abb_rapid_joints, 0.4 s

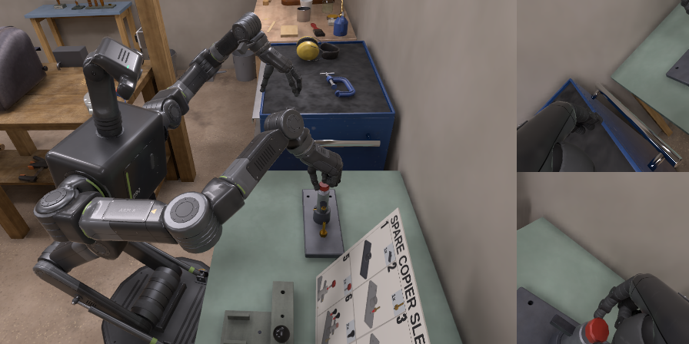R joints 108 1 -78 71 -118 82 -124, 601 102 971, 1 0 -100, 97 23 1, 12, tips 8 27 125, 21 64 125, 6 45 69, -10 42 62, -21 41 55. L joints 27 92 25 114 94 -93 25, 393 430 1058, 0 0 -100, -100 0 0, 96, tips 15 12 123, 21 -106 124, 4 -106 125, -13 -107 122, -28 -104 102. Torso joints 175. Base. Camera 681 -625 1617, -26 72 -64, 95 30 -6
T_ROB_R: MoveAbsJ [107.8,1.3,-78.3,70.9,-117.7,82.4,-124.2], vmax, fine, tool0;
T_ROB_R: g_MoveTo 12.3;
T_ROB_R: Set_thumb [8.2,27.4,124.5];
T_ROB_R: Set_index [21.0,64.4,125.4];
T_ROB_R: Set_middle [6.1,45.2,69.4];
T_ROB_R: Set_ring [-10.0,42.0,61.6];
T_ROB_R: Set_little [-21.4,41.0,55.4];
T_ROB_L: MoveAbsJ [26.6,92.5,24.6,113.6,93.8,-92.9,24.6], vmax, fine, tool0;
T_ROB_L: g_MoveTo 96.0;
T_ROB_L: Set_thumb [15.1,12.0,123.1];
T_ROB_L: Set_index [21.1,-105.7,124.2];
T_ROB_L: Set_middle [4.0,-106.2,125.3];
T_ROB_L: Set_ring [-12.6,-106.9,121.5];
T_ROB_L: Set_little [-28.1,-104.4,102.2];
Set_torso [174.9];
Set_base [0.0,0.0,0.0];

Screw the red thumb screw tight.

T_ROB_R: MoveAbsJ [107.8,1.2,-78.3,70.8,-117.7,82.5,-124.1], vmax, fine, tool0;
T_ROB_R: Set_thumb [17.6,25.3,123.5];
T_ROB_R: Set_index [15.0,67.6,125.2];
T_ROB_R: Set_middle [6.1,45.1,69.5];
T_ROB_R: Set_ring [-10.1,42.0,61.2];
T_ROB_R: Set_little [-21.3,41.0,54.9];
T_ROB_L: MoveAbsJ [26.7,92.3,24.6,113.5,93.7,-93.0,24.5], vmax, fine, tool0;
Set_base [0.0,-0.1,0.0];
